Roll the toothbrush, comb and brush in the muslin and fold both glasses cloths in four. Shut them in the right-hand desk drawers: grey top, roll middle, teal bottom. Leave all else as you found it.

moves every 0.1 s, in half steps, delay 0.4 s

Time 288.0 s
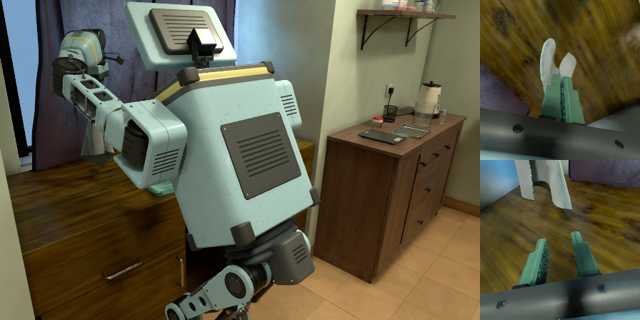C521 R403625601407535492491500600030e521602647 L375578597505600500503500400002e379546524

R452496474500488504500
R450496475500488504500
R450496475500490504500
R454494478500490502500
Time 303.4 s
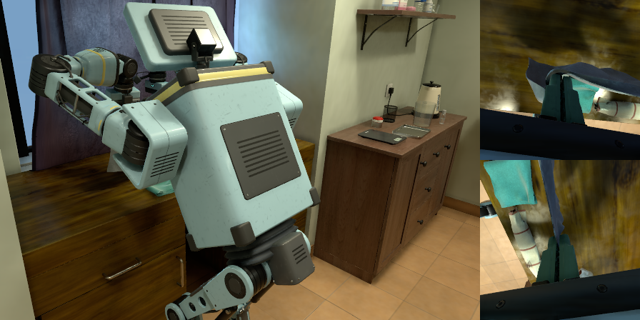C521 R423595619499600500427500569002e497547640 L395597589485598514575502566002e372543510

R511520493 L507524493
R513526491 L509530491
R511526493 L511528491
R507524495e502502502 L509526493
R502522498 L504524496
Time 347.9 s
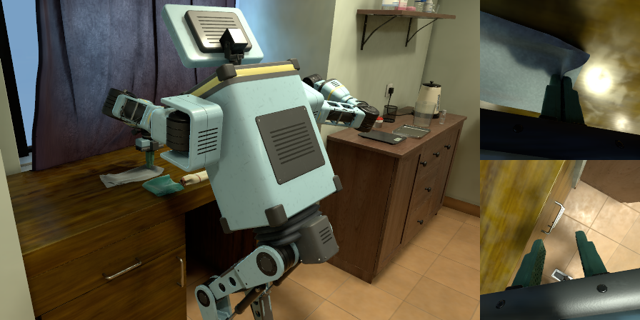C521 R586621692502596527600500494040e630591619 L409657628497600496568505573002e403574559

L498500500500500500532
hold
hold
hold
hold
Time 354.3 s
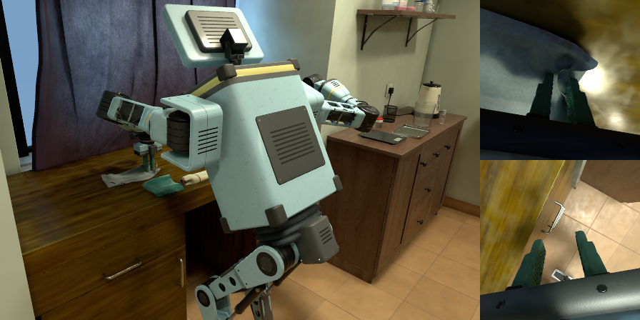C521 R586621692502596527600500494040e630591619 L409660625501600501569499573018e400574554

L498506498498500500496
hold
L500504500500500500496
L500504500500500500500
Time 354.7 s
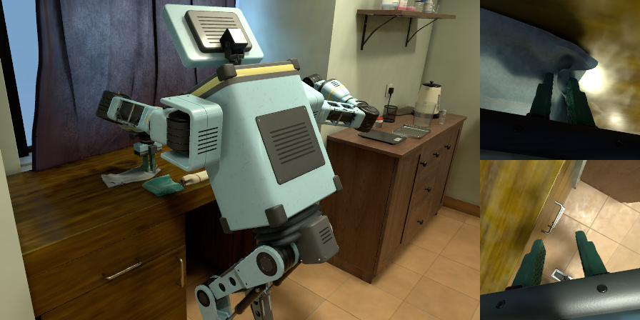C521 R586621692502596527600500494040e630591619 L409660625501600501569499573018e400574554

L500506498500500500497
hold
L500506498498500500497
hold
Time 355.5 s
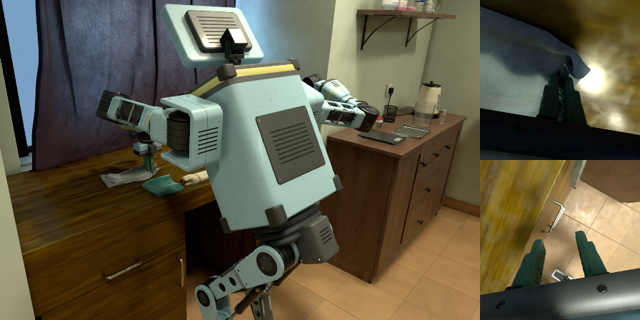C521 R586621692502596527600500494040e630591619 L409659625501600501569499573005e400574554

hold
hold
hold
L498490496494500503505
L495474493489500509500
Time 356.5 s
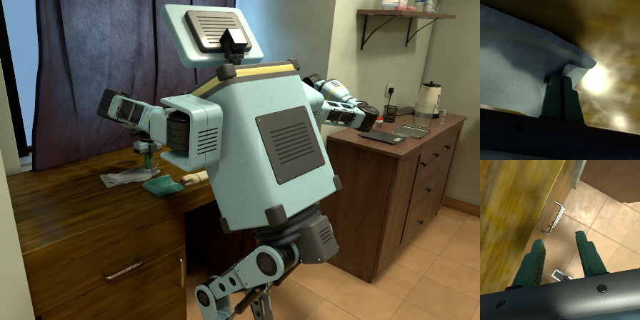C521 R586621692502596527600500494040e630591619 L408656625497600497569505573002e401571555

hold
hold
hold
L504506504
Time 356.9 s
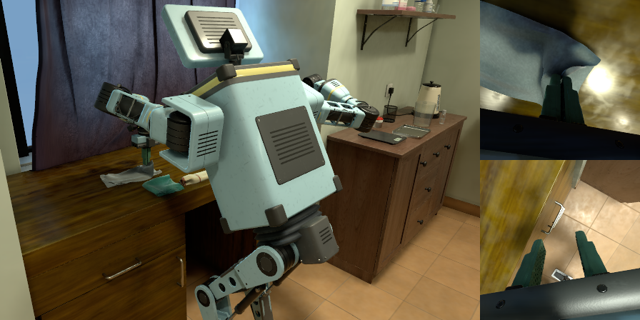C521 R586620692502596527600500494040e630591619 L406650622496600496569505573002e399567553

L507514507
L511520507
L511522507
L509518507
L505516507
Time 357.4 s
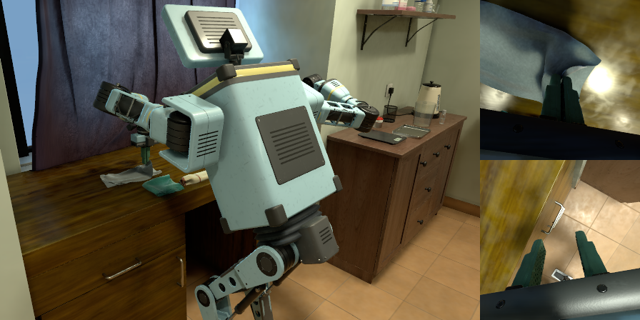C521 R586621692502596527600500494040e630591619 L406651623497600496569505573002e400568554

L505514507
L506514505
hold
L500502502
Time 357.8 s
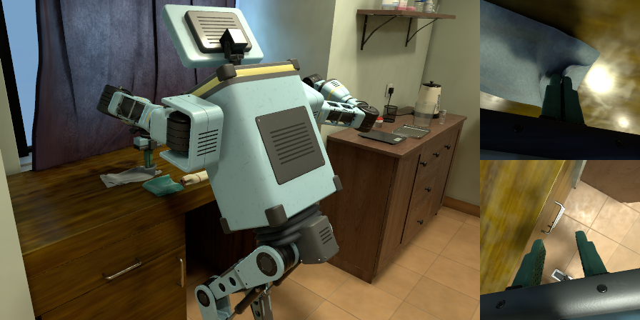C521 R586621692502596527600500494040e630591619 L408655624496600496569505573002e401571556

hold
hold
L504498500500500500540
L506496501500500500540
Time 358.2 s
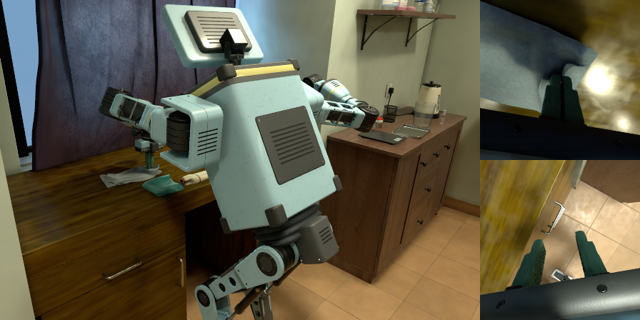C521 R586621692502596527600500494040e630591619 L409657625496600496569505573002e402572556

L506494501500500500538
L504494500
L504494500
L504496498
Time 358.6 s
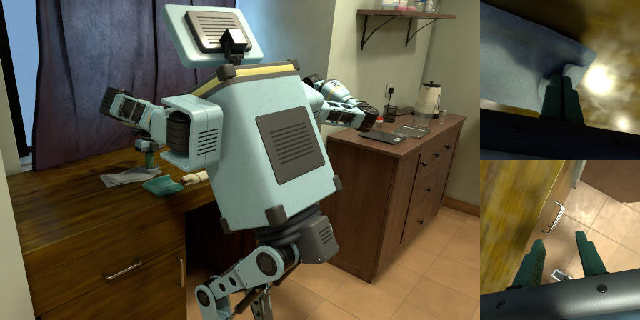C521 R586621692502596527600500494040e630591619 L410657625496600496569505573022e402572556

L504494498
L502492498
L502492500
L500492500
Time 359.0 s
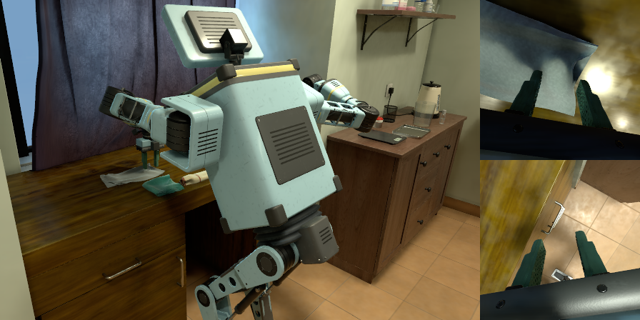C521 R586621692502596527600500494040e630591619 L411655625496600496568505573045e402571556

L500490500
L500490498
L502494498
hold
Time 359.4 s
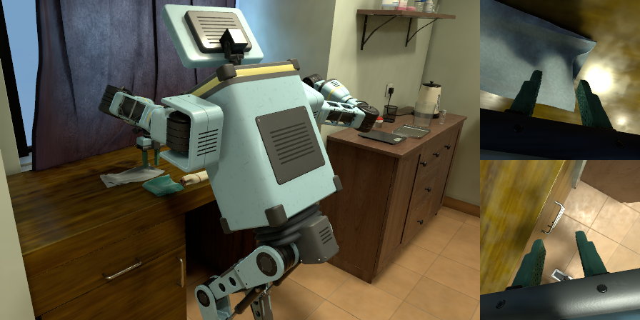C521 R586621692502596527600500494040e630591619 L411654625497600496569505573045e402570556

hold
hold
L506504501
L514508499e506494505
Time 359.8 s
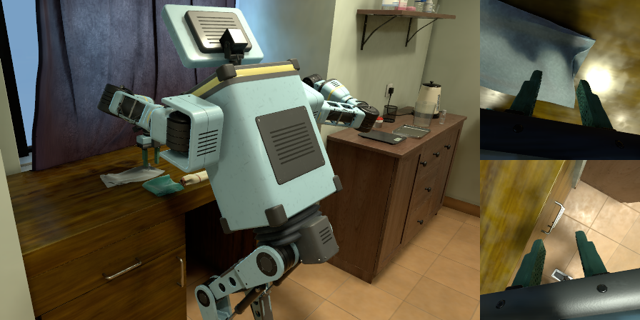C521 R586621692502596527600500494040e630591619 L411652625497600496569505573045e401569556

L520510498
L518508498
L510514497
L502518498
L500522500
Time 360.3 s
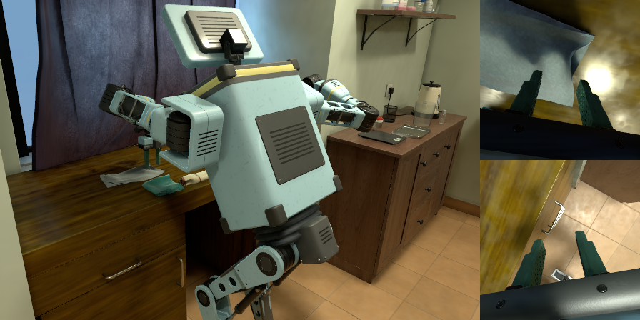C521 R586621692502596527600500494040e630591619 L414653625496600496569505573045e402568557

L498520500
L498516500
L500512500
L502510500
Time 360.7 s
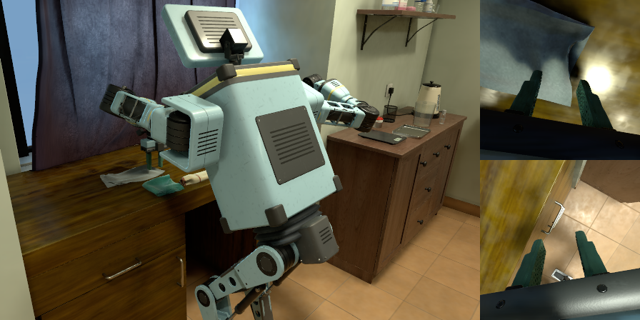C521 R586621692502596527600500494040e630591619 L415657624497600496568505573045e402571557

L502508500
hold
hold
L502504500500500502496
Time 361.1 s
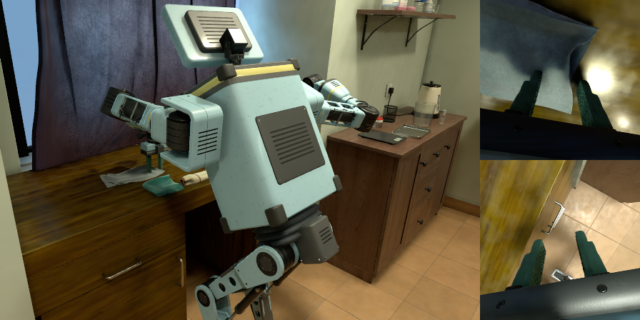C521 R586621692502596527600500494040e630591619 L415660624497600496569505573045e403572558

L502506500498500502500
L500506500498500502496
L500506500498500500496
L498506498498500500496
hold
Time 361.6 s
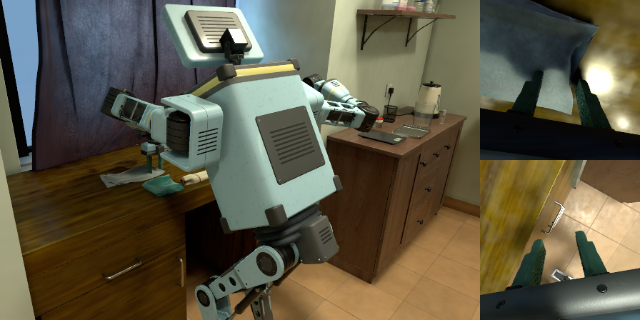C521 R586621692502596527600500494040e630591619 L415660624496600496568506573039e403572558

hold
hold
L498506498502500500496
L498506498504500496500
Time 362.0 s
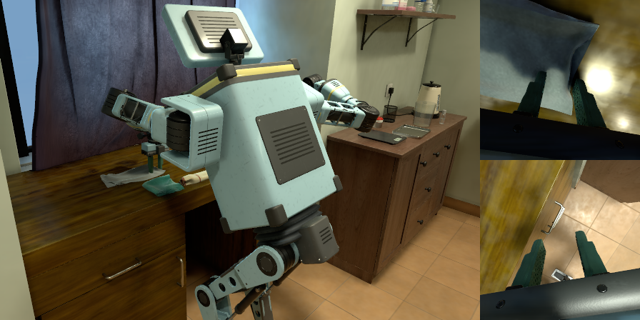C521 R587621692502596527600500494040e630591619 L416660624496600496568506573035e403573558

L498504498502500496496
hold
L500506498500500500497
hold
hold
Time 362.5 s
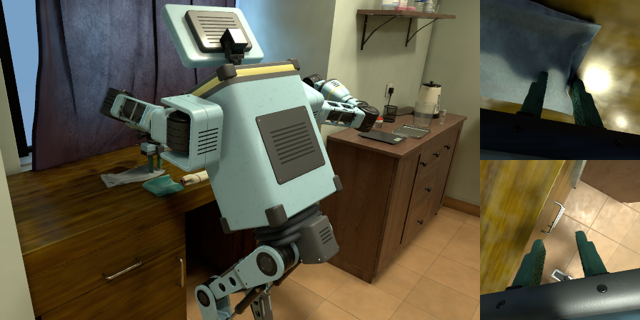C521 R586621692502596527600500494040e630591619 L415660624498600498569503573028e402573557

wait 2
L500506498500500500496
L498506498
L498506498500500500496
hold
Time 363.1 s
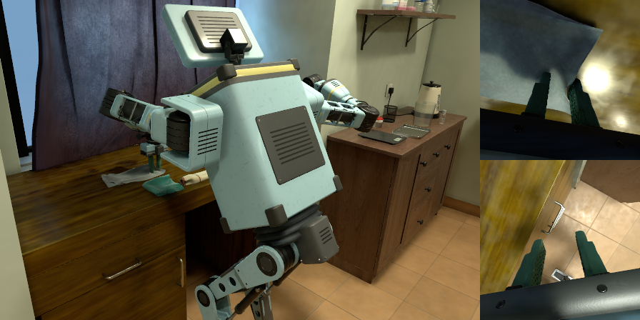C521 R586621692502596527600500494040e630591619 L415660624498600498568503573025e402573557

L500506500500500500497
hold
hold
L500506498500502500496
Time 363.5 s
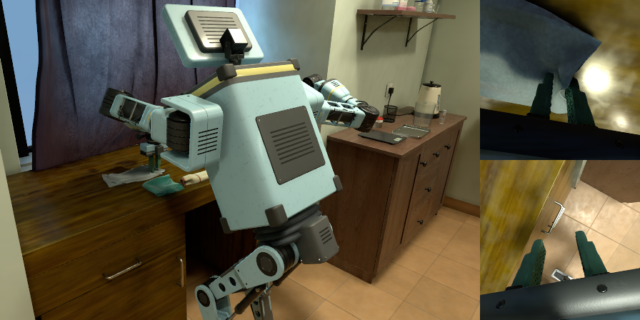C521 R586621692502596527600500494040e630591619 L415660624498600498568503573018e402573556

hold
L502506498500500500497
hold
L502506498498500500497
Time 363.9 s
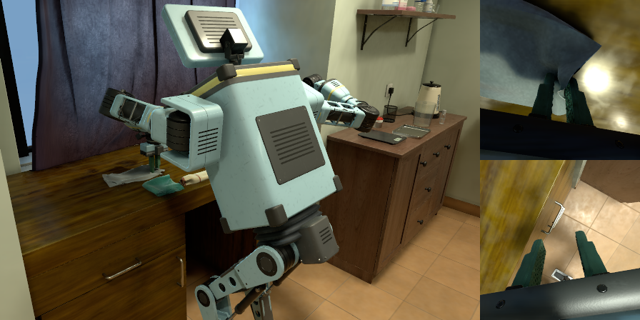C521 R586621692502596527600500494040e630591619 L415660624498600498568503573012e402573556

hold
L502506500500500498497
hold
L500506498
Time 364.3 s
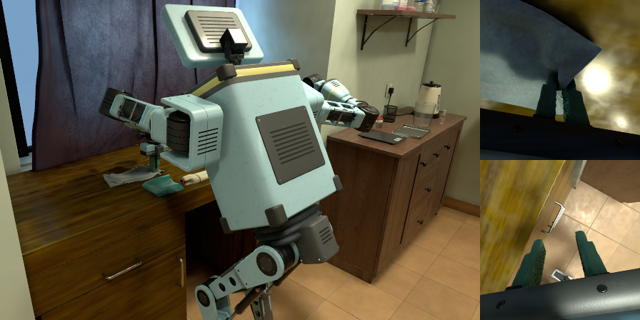C521 R586621692502596527600500494040e630591619 L415660624497600498568504573005e402573556

hold
hold
L496488500498502502505
L492472499496502504500
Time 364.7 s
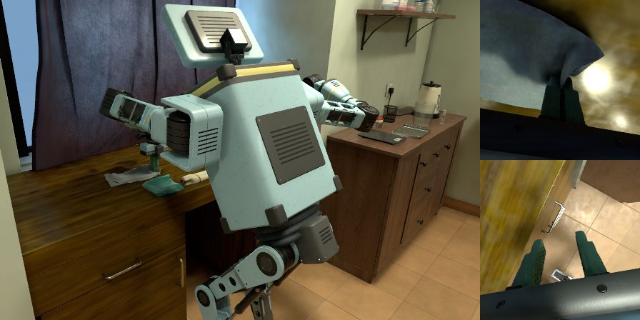C521 R586621692502596527600500494040e630591619 L415660624498600498568503573002e402573556

L490464495e498474496
L489466489e495470492
L487468485
L487470487
L493482491
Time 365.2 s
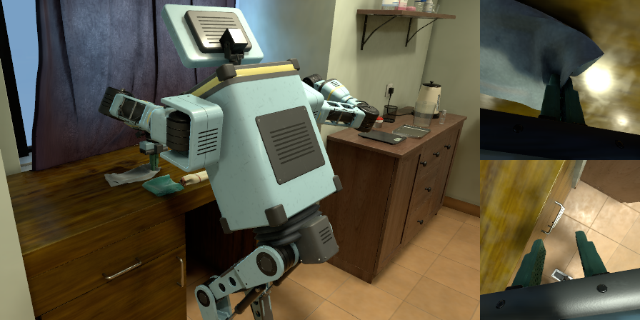C521 R586621692502596527600500494040e630591619 L414655624496600496569505572003e401570556

L498494498
hold
hold
L494492495502500498500
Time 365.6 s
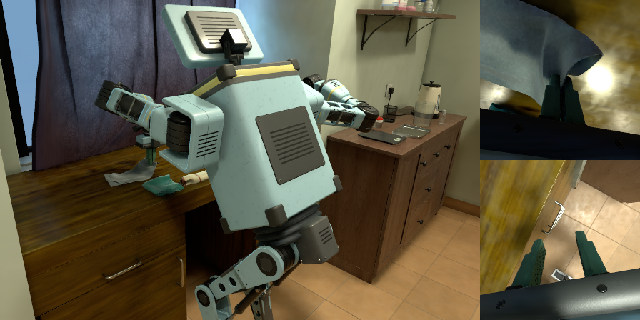C521 R586621692502596527600500494040e630591619 L411650621496600496569505572003e399565553

L487482491
L483478486502498496500
L483480486504500496500
L479484482507500495500
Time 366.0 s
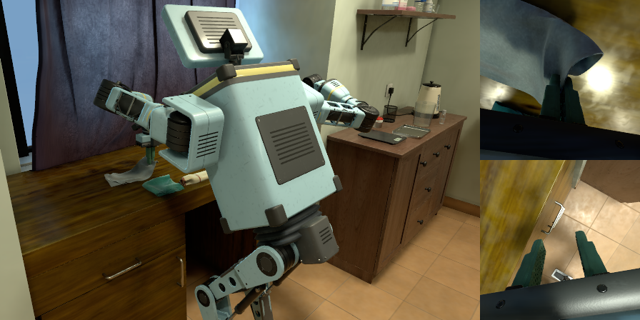C521 R586621692502596527600500494040e630591619 L411649621497600496569505572003e399565552

L478488480507500493500
L476490478507500493500
L476492478509500491500
L472496475511500489500
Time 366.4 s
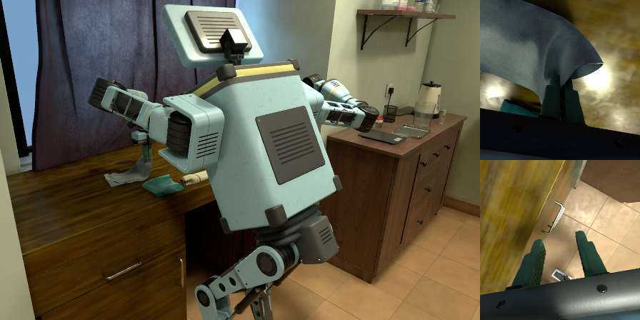C521 R586621692502596527600500494040e630591619 L407645618500600500569500573003e395563546

L470500471513500487500e473506443
L470504471513500487500
L470504473513500487500
L474508478513500489500
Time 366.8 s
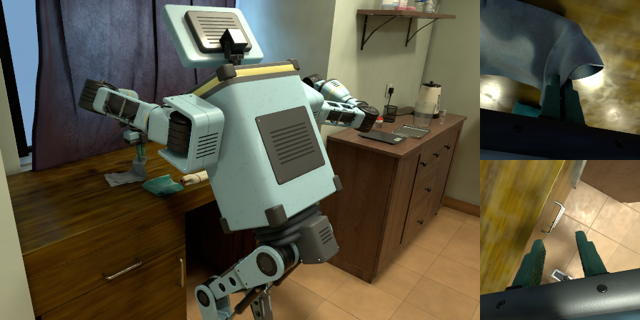C521 R586621692502596527600500494040e630591619 L402643613506600506568491572003e390564536

L478512480513500489500
L481516482511500489500
L479516482511500489500
L479514482511500489500
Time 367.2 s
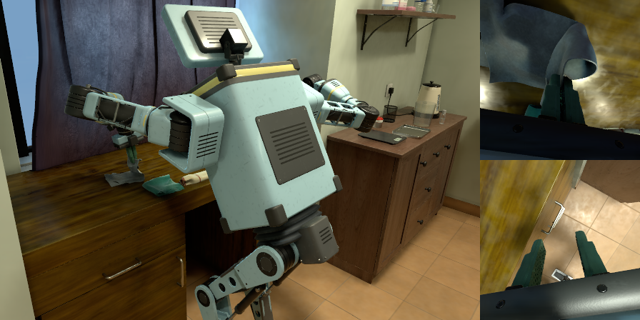C521 R586621692502596527600500494040e630591619 L395644607515598516567478571003e385567524

L481512484511500491500
L489508489507500495500
hold
L500500500
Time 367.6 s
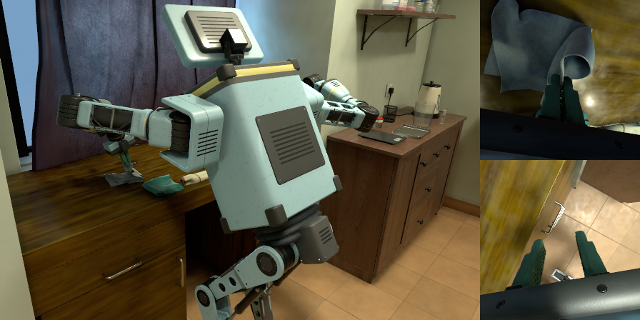C521 R586621692502596527600500494040e630591619 L392647604522595523565468569003e382572516

hold
hold
L494504495505500494500
L489508491509500491500
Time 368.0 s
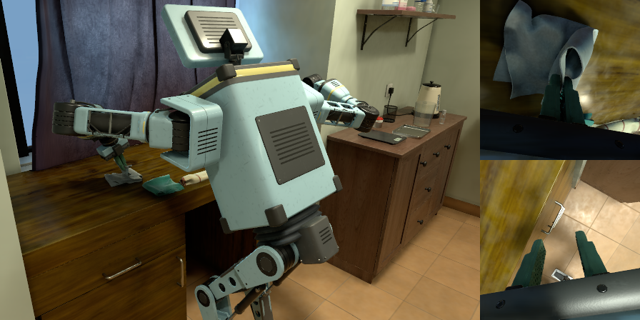C521 R586621692502596527600500494040e630591619 L390648602525593527564463567003e382574513

L485510487511500489500
L487510489513500489500
L487512491513498489500
L487512489511498489500
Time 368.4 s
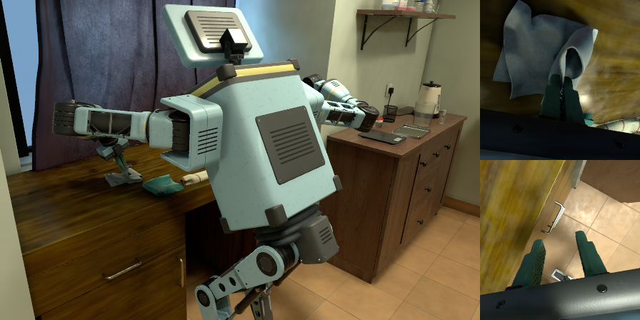C521 R586621692502596527600500494040e630591619 L389649601528591530563459566003e382576511

L487512491513500487500e500520482
L489512491513500487500
L491510491513500487500
L489508491513500487500
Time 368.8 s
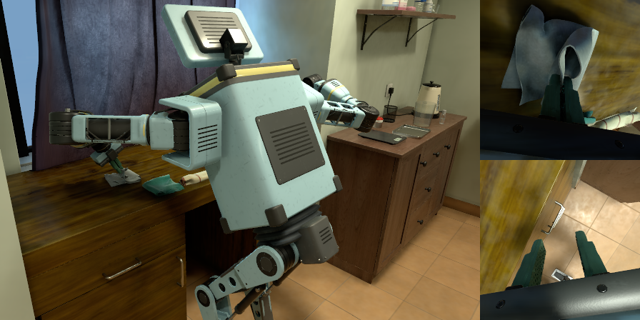C521 R586621692502596527600500494040e630591619 L386651599534586537559450563003e381581505

L489508491513500489500
L489508493513500491500
L492506495511500491500
L493506493509500491500
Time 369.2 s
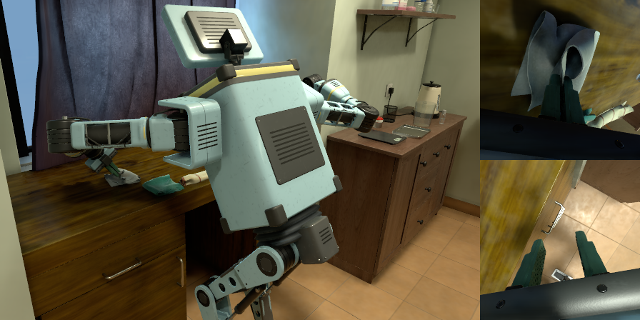C521 R586621692502596527600500494040e630591619 L383653596543578545553437557003e382586501

L496504496507500495500
hold
hold
hold
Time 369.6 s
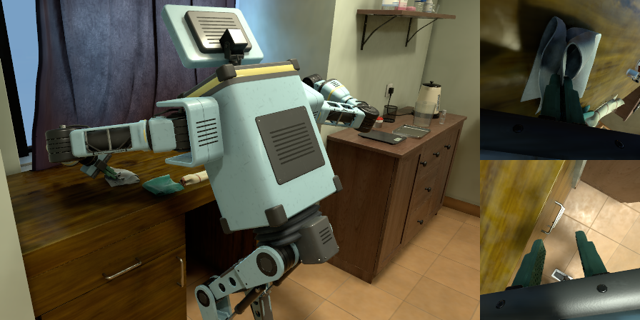C521 R586621692502596527600500494040e630591619 L382654595548571551549430552003e382590499

hold
hold
L502502502
L502502502500500498500
hold
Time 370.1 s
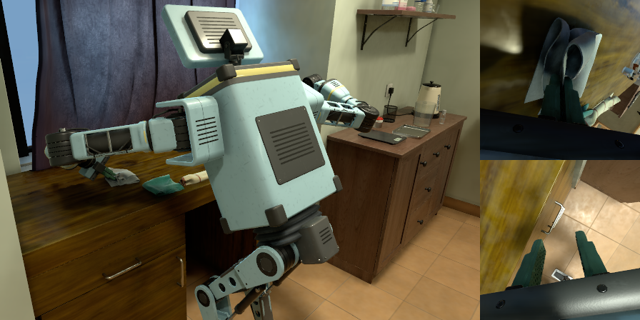C521 R586621692502596527600500494040e630591619 L381655595549570552548428550003e382591499

hold
L500500500500500500515
L500500500500500500509
hold
hold
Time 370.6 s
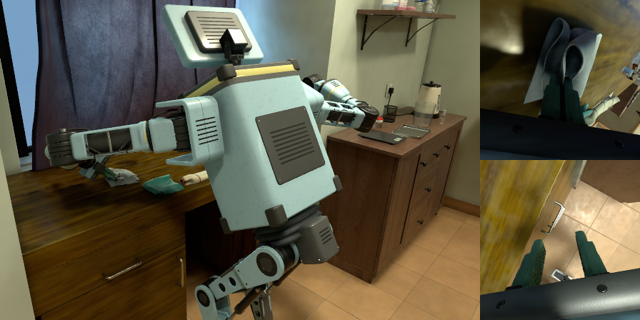C521 R586621692502596527600500494040e630591619 L381655595549569552548428550003e382591499

hold
hold
hold
L495492493
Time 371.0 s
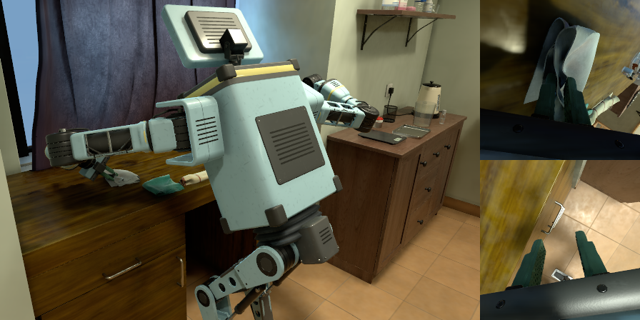C521 R586621692502596527600500494040e630591619 L381655595549569553548428550012e382591499

L491486489
L489482489
L491482489
L489480487
L487480487
L487482487
